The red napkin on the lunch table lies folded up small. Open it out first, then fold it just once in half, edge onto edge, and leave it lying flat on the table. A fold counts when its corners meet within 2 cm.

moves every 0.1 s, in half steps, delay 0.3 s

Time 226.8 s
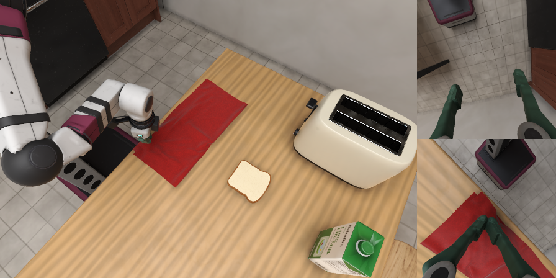C563 R448675338486599502508500600000e424597289 L391640515500600500419500558100e359604466

hold
hold
hold
hold
R500504500
R500508500
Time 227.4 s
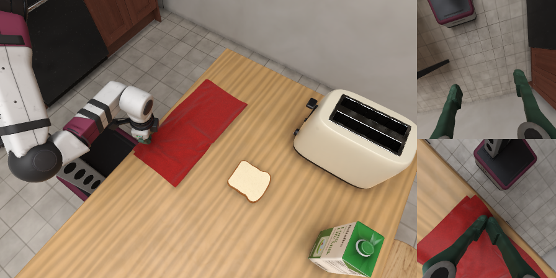C563 R447680340486599501508500600000e415609294 L391640515500600500419500558100e359604466

R500510500
R500510500
R500508500
R500508500
R500510500
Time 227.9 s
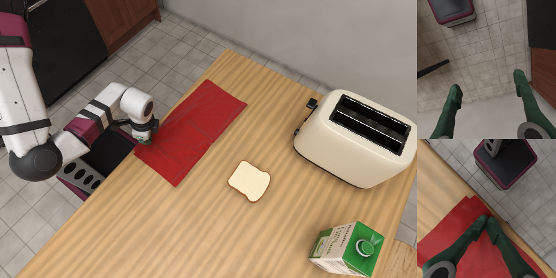C563 R447682340486599501508500600000e415610295 L391640515500600500419500558100e359604466

R500500500
hold
hold
hold
hold
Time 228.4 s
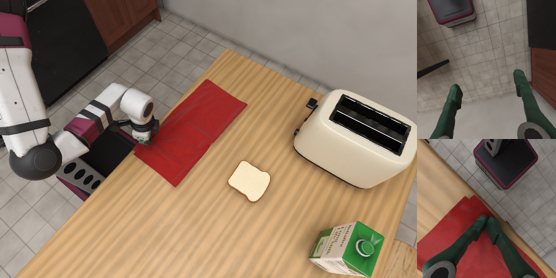C563 R446683340486599501508500600000e414611296 L391640515500600500419500558100e359604466

hold
hold
R499500498
R496498495
R492498489
R488498481500498500500
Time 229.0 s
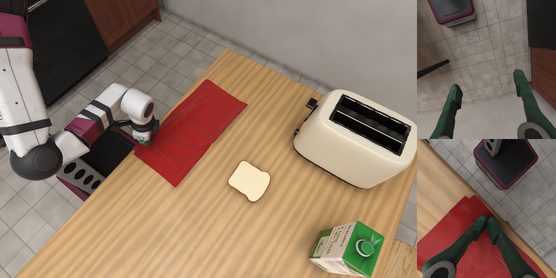C563 R447683340486599501508500600000e414611296 L391640515500600500419500558100e359604466

R485500477
R483500475
R485500474
R488500474
R488500474
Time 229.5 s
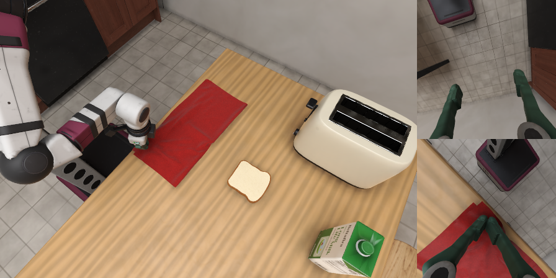C563 R444683335486599501508500600000e412608293 L391640515500600500419500558100e359604466

R488498471
R488496471
R491492474
R495482481
R503470490
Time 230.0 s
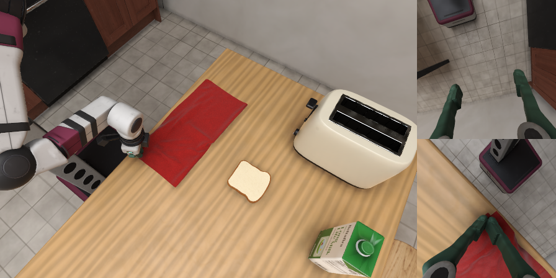C563 R440682328486599501507500600000e409602288 L391640515500600500419500558100e359604466

R516454501
R524446509
R518466507
R505490504
hold
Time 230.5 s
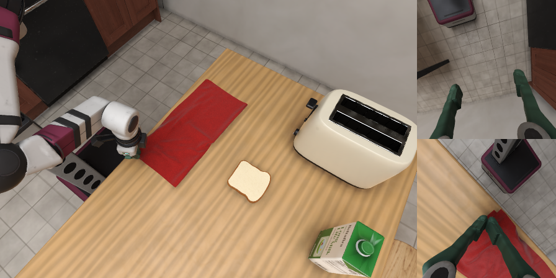C563 R441674325486599501507500600000e415588283 L391640515500600500419500558100e359604466

hold
R520480533500492507540
R541460567503486513540
R548452582503482518540
R544454584503482518540
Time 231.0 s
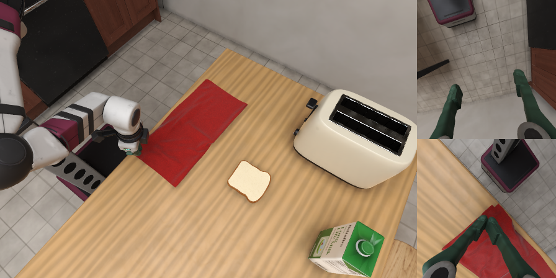C563 R443671326485599501507500600000e423581283 L391640515500600500419500558100e359604466

R537454585507482515540
R532454584514480512540
R527458585522480506540
R524462590528482501540
R517464595532482499540
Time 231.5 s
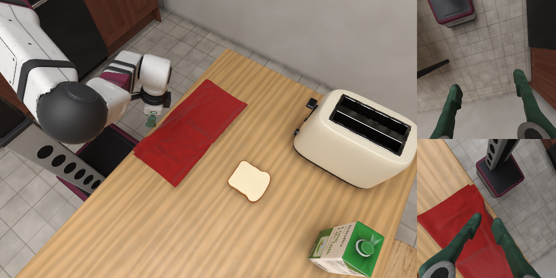C563 R455658349471596501490495599026e451572297 L392640515500600500419500558100e359604466

R510464598534482499540
R501466600534482499540
R495468599532482499533
R492468602532484499500
R490470596529486498500
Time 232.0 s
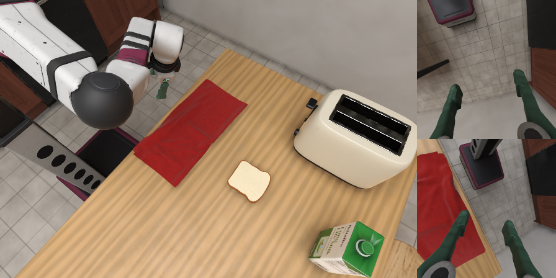C563 R460647375468592522472469591071e459576305 L392640515500600500419500558100e359604466

R492482559517490499500
hold
R498500501
hold
hold
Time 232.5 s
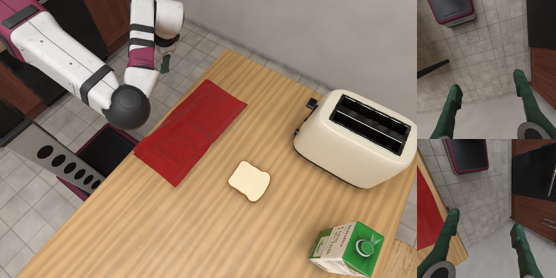C563 R458640396465586537461451578100e460597316 L391640515500600500419500558100e359604466

hold
hold
hold
hold
hold
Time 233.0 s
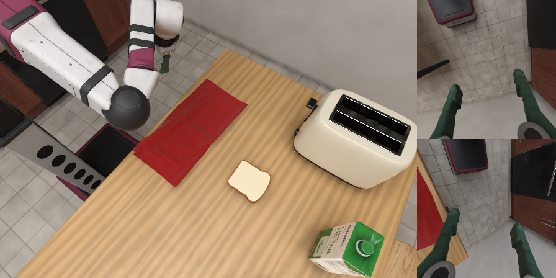C563 R458640396465586537461451578100e460597316 L391640515500600500419500558100e359604466

hold
hold
hold
hold
hold
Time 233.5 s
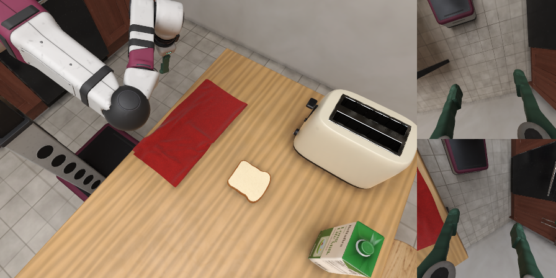C563 R458640396465586537461451578100e460597316 L391640515500600500419500558100e359604466

hold
hold
hold
hold
hold
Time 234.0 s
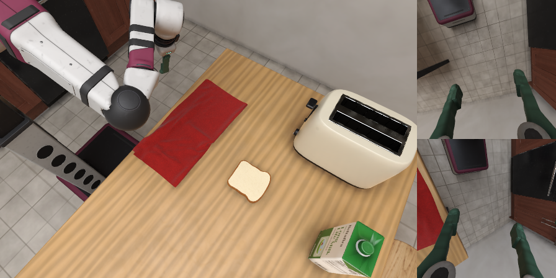C563 R458640396465586537461451578100e460597316 L391640515500600500419500558100e359604466

done
